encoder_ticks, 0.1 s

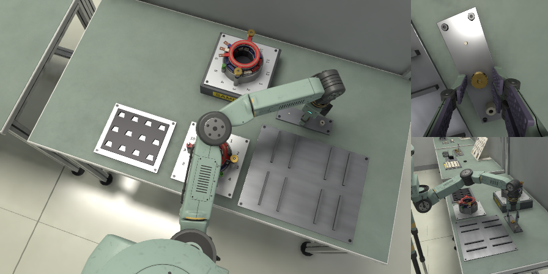R joints -15 109 97 71 70 90 -126, 797 -222 36, 0 0 -100, 94 -33 0, 39. Torso joints 585. Base. Camera 246 -37 1193, 30 11 -95, 33 -94 0
1878,3292,3149,2859,2842,3074,615,39,585,0,0,2048

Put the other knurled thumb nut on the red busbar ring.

1877,3290,3150,2862,2844,3069,614,39,585,0,0,2048
